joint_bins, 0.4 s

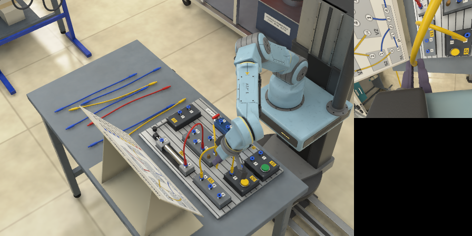R joints -7 42 44 67 157 -102 -6, 635 227 236, 29 -34 -90, -96 -4 -29, 9. Torso joints 456. Base. Camera 1201 881 1398, -37 -56 -74, -80 60 -5

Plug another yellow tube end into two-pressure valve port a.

111 148 106 107 148 85 140 0 128 128 128 128
